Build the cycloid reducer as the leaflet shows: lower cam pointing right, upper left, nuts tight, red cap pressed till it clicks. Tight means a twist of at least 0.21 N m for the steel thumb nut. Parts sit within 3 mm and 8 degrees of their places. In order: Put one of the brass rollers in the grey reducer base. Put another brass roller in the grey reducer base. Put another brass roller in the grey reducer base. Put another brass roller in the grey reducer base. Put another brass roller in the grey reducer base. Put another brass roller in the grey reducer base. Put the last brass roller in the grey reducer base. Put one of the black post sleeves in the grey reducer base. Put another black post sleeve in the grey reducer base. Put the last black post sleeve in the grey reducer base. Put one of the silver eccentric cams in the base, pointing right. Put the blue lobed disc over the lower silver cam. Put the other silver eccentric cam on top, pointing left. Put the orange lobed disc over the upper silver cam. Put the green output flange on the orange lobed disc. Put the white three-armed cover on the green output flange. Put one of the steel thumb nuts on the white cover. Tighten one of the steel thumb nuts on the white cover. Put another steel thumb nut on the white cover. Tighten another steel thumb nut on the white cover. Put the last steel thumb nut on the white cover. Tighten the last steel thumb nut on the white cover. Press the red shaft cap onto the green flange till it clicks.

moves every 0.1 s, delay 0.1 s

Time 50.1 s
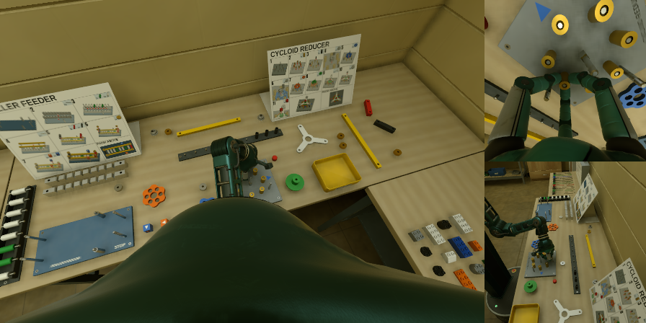C561 R503687340500600500418500442016t500483652i513507652m486508653e498643266

Rt500496500i503502500m497502500
Rt500497500
R500495501501500500500t500499500i503502500
R500483502i503502500
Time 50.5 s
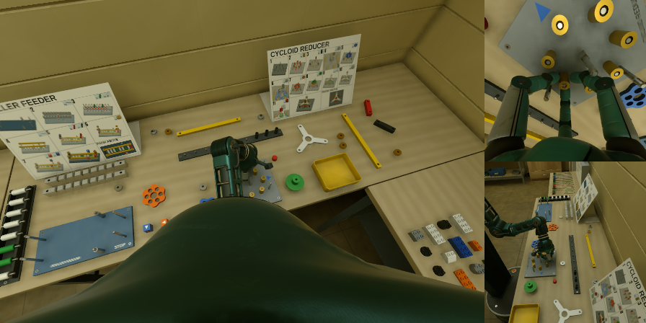C561 R503687340500600500418500442022t500480652i516509652m483510653e498643266

R501471506503503500500t500499501m499501500
R504463513506511500500
R506465522509521501500i501501500m499501500
R508475533514533503500t500499500
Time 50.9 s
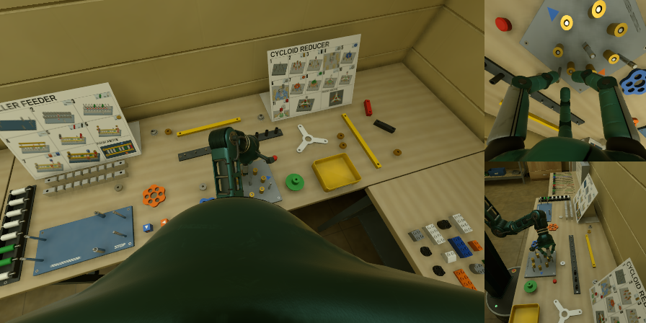C561 R504674344500600507413503451026t500479653i518510652m482510653e497642270

R511486542517541506500
R513492550517544508500
R513491552517544511500
R510488548519543514500
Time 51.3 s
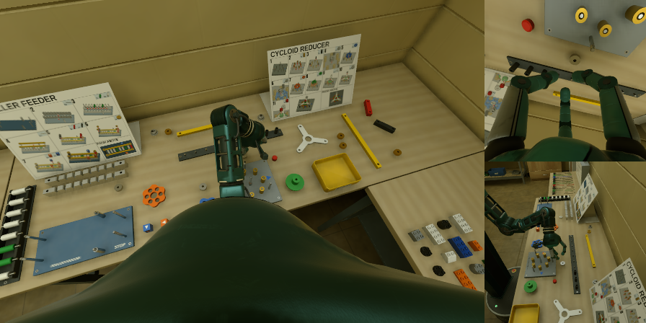C561 R509668364502595530400499509027t500478652i519511652m481511653e496637284

R508487541520542516500
R506486535519540519500
R505487530517539521500
R505488528515538524500
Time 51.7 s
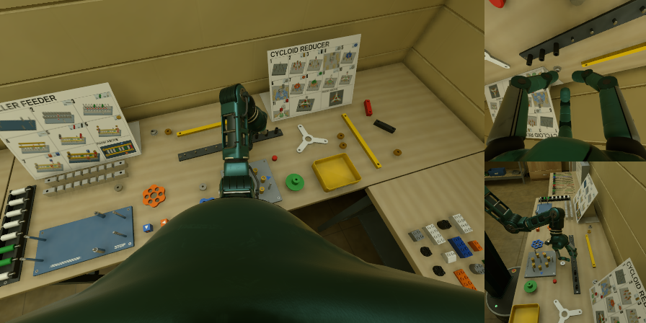C561 R512662381504584553427466559027t500478652i519511652m481511653e498629297

R505490525513536526500
R505493520509536527500
R505497514505535528500
R504502509500535528500
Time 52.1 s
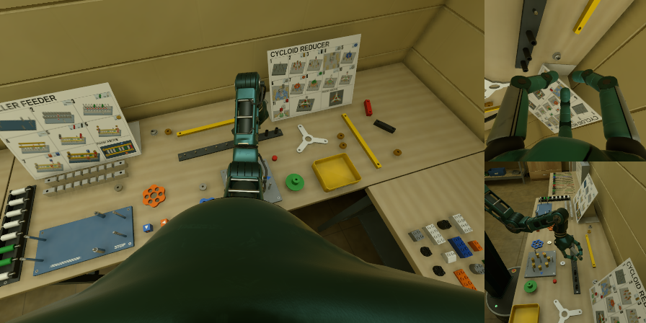C561 R514659391507577563484438577027t500478652i519511652m481511653e503623304

R504506504497536528500
R503508502494536528500
R503510499492537527500
R502511495489539525500
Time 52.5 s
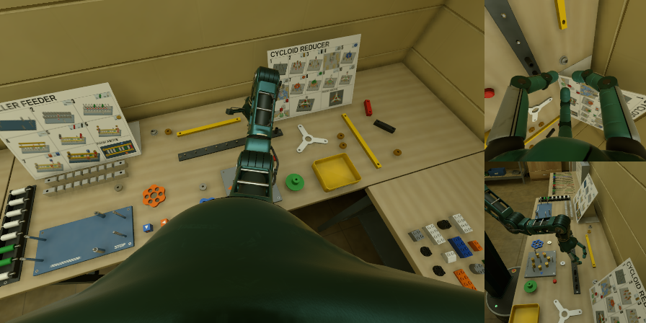C561 R515662393506583556548449571027t500478652i519511652m481511653e509618309

R502512492487540523500
R501512489485541521500
R501511486484542519500
R500509485484543516500
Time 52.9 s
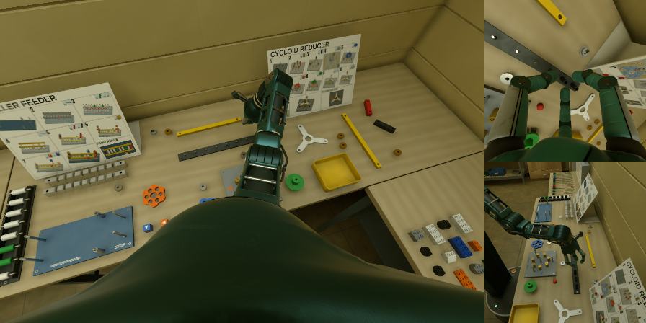C561 R516667388505594534593483534027t500478652i519511652m481511653e514615310

R501507486485544513500
R501504492487544510500
R502503496490544508500
R502502500492545506500
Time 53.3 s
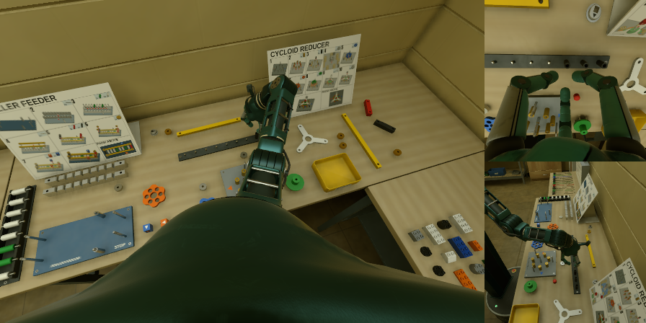C561 R516670383502599511596501472027t500478652i519511652m481511653e516617308

R502501503494545504500
R501502505495545502500
R501504506497544501500
R502506506498542501500
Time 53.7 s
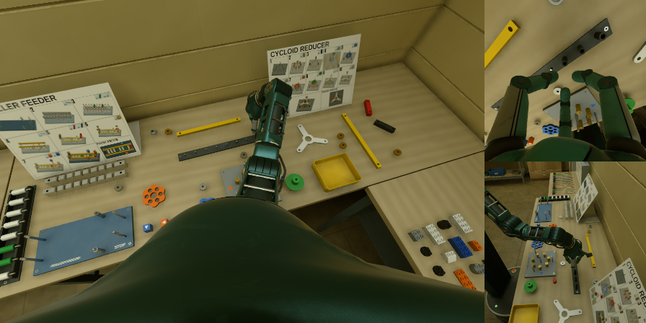C561 R517671384501600501558501419027t500478652i519511652m481511653e514620305

R502509507500534501500
R501515506500518500500
R500517504
R500511502
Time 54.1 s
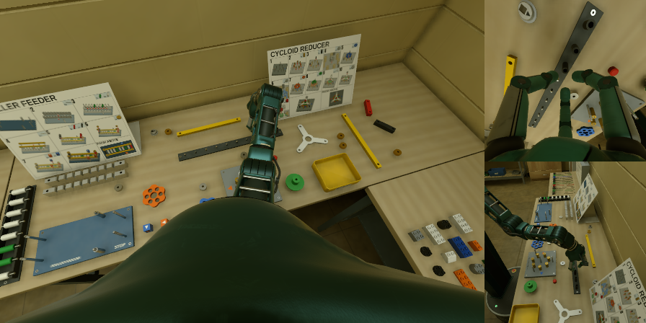C561 R518676387500600500523500403027t500478652i519511652m481511653e511622305

R500504501
R500502500
hold
R500500500500501500500
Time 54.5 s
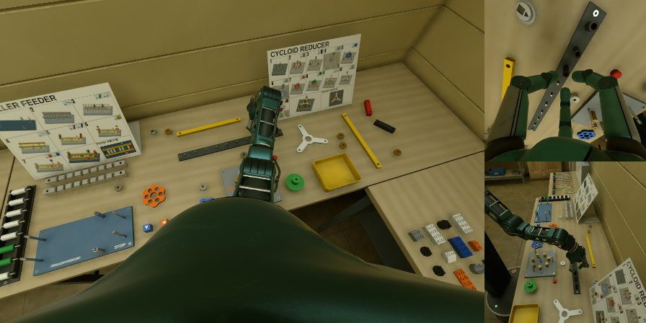C561 R518678387500600500523500403027t500478652i519511652m481511653e511621305

hold
hold
R499511498500503500500
R499521497500506500500t500503500i498499500m503498500
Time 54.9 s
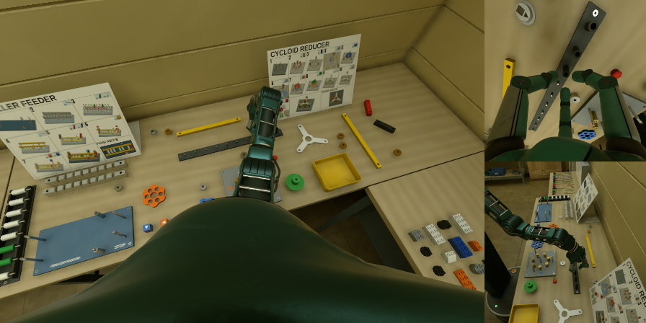C561 R518678387500600500522500402027t500478652i519511652m481511653e511621305

R499524497500505500500t500505500i496498500m505497500
R500520499t500505500i496498500
R500512500t500505500i496498500m505497500
Rt500505500i496498500m505497500
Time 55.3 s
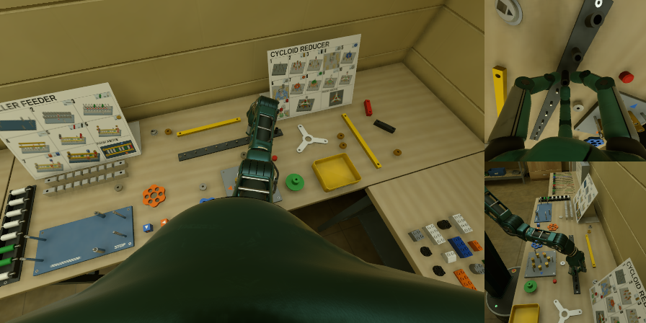C561 R518687386500600500516500401018t500483652i515509652m486508653e510622304

Rt500505500i496498500m505497500
Rt500505500i495497500m506497499
Rt500504498i494497497m507496496
R500496499t500510494i487492492m514492491
